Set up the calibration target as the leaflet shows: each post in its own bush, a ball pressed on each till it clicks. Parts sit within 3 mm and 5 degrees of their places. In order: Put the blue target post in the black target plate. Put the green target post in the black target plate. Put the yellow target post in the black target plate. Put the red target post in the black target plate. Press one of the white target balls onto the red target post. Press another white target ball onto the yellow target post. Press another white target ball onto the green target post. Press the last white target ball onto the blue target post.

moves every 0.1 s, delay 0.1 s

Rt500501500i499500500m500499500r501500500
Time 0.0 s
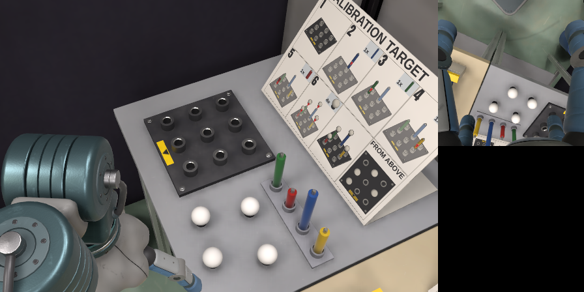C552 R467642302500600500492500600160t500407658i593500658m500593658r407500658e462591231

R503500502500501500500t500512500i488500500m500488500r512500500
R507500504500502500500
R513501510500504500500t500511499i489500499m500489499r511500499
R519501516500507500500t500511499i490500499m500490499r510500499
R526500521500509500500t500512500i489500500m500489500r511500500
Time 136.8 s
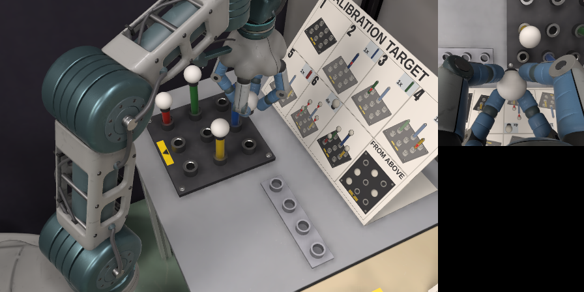C552 R511651397499600500534501594030t500475656i526500656m500524657r477500657e464594343

R492500538e494502536
R494501534e494502533
R495502531e492502530
R494504528e493502526
R495505523e495503520
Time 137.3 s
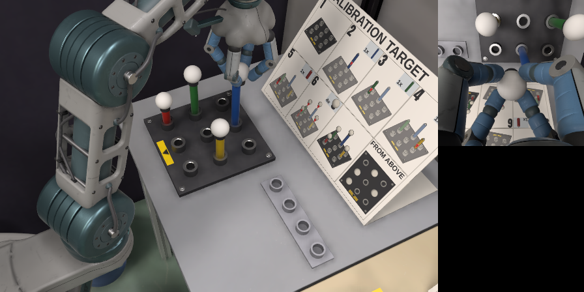C552 R508651413499600500533500594030t500475656i526500656m500524657r477500657e462595358

R497508515e496501513
R498511508e495500507
R499510503
R500506501
hold
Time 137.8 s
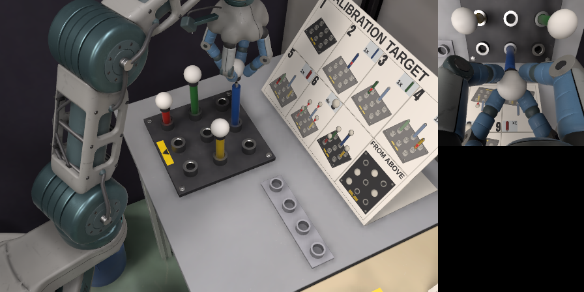C552 R507655419500600500533500594030t500475656i526500656m500524657r477500657e460596365

hold
hold
R500500499
R501501499501500500500
R501502499
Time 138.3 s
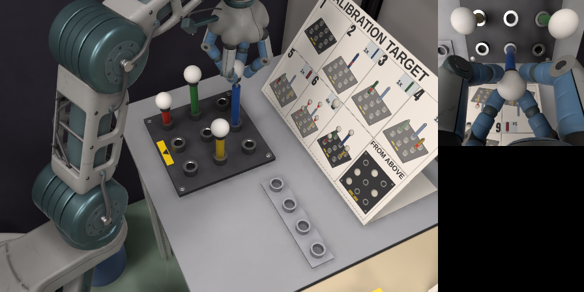C552 R507656419500600500533500594030t500475656i526500656m500524657r477500657e460596364

R501503499501500500500
R501504499501500501500
R501504498
R501503499501500500500
R500503500501500500500
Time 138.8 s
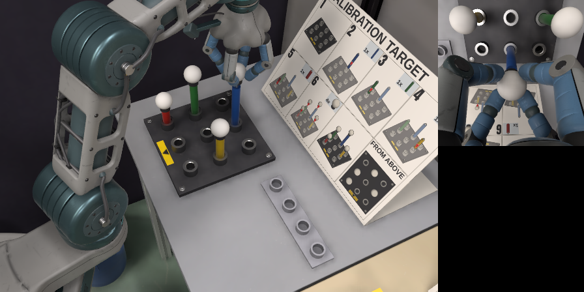C552 R508658418499600502533499594030t500475656i526500656m500524657r477500657e461596363

R500502500
R500503499
R500503499
R500502500
R500502500
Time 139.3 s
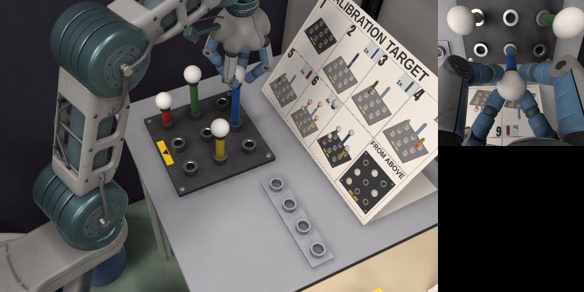C552 R508659418499600502534498594030t500475656i526500656m500524657r477500657e461596363

R500503500
R500503500
R500503501
R500503500t500525487i458501471m500458469r541501470
R500503500
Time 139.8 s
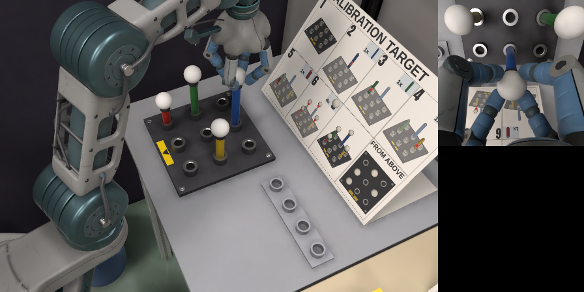C552 R508660418499600502534498594030t500475656i526500656m500524657r477500657e461596363

R500503500
R500504500
R500505500
R500506500
hold
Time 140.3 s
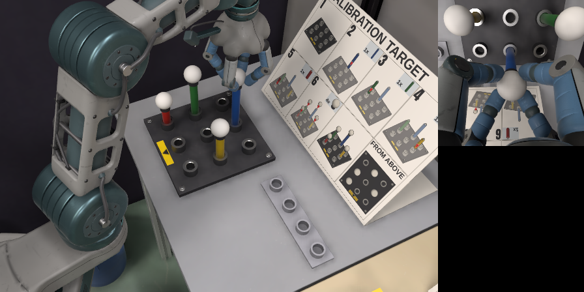C552 R508661418499600503533498594030t500475656i526500656m500524656r477500656e461596363

R501500501
hold
hold
hold
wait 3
R499499500
